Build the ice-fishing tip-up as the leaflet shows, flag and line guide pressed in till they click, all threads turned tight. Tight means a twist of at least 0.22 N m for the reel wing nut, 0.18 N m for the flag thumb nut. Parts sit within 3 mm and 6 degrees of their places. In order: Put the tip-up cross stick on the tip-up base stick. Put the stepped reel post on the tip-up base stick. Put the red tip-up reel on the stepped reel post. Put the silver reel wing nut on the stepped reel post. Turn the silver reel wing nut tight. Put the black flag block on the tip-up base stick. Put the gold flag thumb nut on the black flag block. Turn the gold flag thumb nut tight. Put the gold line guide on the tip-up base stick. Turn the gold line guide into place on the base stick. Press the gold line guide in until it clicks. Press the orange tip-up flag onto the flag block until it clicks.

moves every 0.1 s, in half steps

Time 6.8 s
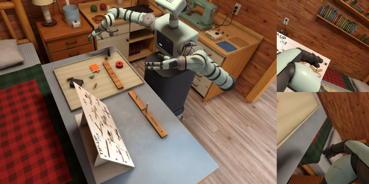C548 R430699559488593536406501466081t513490603i520589604m505590605e464673624 L525636423426524563564498577080t513510603i518411604m503411605e631670426

R504498504494514500500e496504492
R502496502496508500500
R502496502498504500500
hold
hold
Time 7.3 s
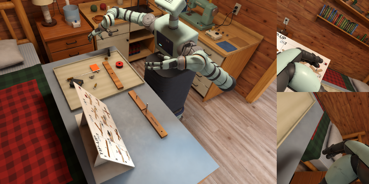C548 R431699559491594533404500473081t513490603i520589604m505590605e464672624 L525636423426524563564498577080t513510603i518411604m503411605e631670425

hold
hold
hold
R502496504
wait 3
B500503502
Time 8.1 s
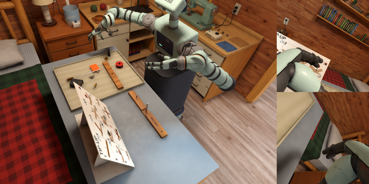C548 R431699559491594533404500473081t513490603i520589604m505590605e464672624 L525636423426524563564498577080t513510603i518411604m503411605e631670425

B500513507
B499526514
B499538521
B498548527
B497555530
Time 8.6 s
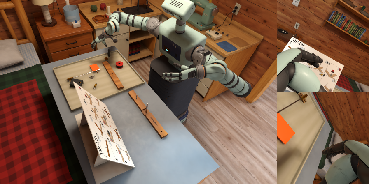C548 R442699532488594532406500466081t513490603i520589604m505590605e469672603 L546636403421524557558498581080t513510603i518411604m503411605e649671416

B497559532
B498559533
B498556532
B498551528
B498542523
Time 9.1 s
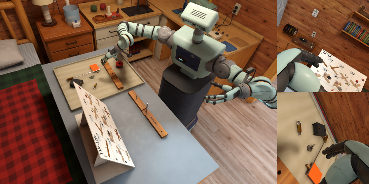C548 R465699491484594531411500455081t513490603i520589604m505590605e484672564 L584636375415524548549498587080t513510603i518411604m503411605e684670400

B499530517
B500517510
hold
hold
hold
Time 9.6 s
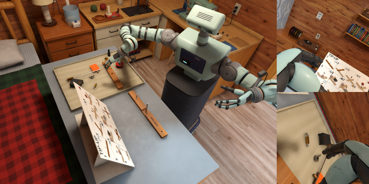C548 R469699484484594530412500453081t513490603i520589604m505590605e488672554 L590636371414524545546498589080t513510603i518411604m503411605e694669396

hold
hold
hold
hold
hold
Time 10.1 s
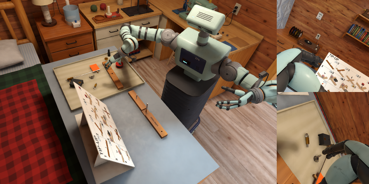C548 R470699483484594531412500453081t513490603i520589604m505590605e488672554 L591636370414524545546498589080t513510603i518411604m503411605e694670396

R500504504t500502501i500495501m500498500
R502512502t500507501i500490501m500492500
R504522502t500512501i500486501m500488500
R504530502t500512501i500488500m500488500
R502536504i500496500m500488500
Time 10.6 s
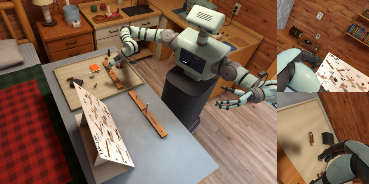C548 R470705483484594531412500453061t513502606i520574605m505577605e488675555 L591636370414524545546498589080t513510603i518411604m503411605e694670396

R502538504t500506499i500496500m500495500
R504538504t500503498m500495500
R504538502t500498500
R502540502t500513500i500490500m500490499
R502540502t500501500i500501500m500499500
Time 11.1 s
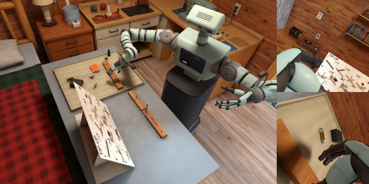C548 R471717484484594531412500453045t513509605i520567606m505567605e489681556 L591636371414524545546498589080t513510603i518411604m503411605e694670396

R504540502498502500500t501514499i500495500m500495499
R504540504t500497499i500504499m500504500
R502530504500500500500e504528500
R500520502i500503500
hold
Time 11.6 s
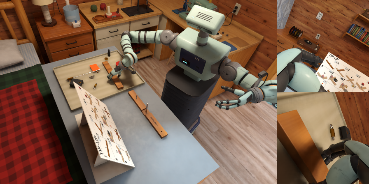C548 R471726484484594530412500453049t513509604i520570605m505570605e490688556 L591636371414524545546498589080t513510603i518411604m503411605e694670396

hold
R502498502
hold
Rt500504500i500498500m500498500
Rt500506500i500495500m500495500
Rt500506500
Rt500505500m500495500
